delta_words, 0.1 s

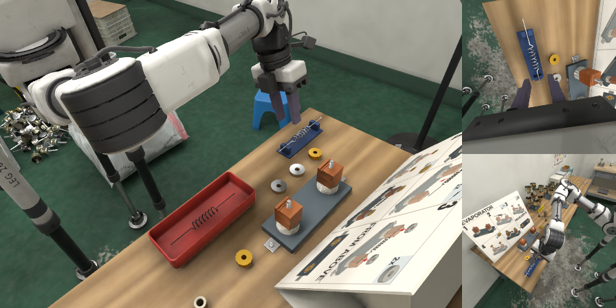R 82 438 553, 19 96 -20, 65 -28 -70, 34. Camera 527, -7 70 71, 99 10 0

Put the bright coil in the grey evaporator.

R right 18 down 22 away 19 tipnear 1 ccw 1 tipright 1
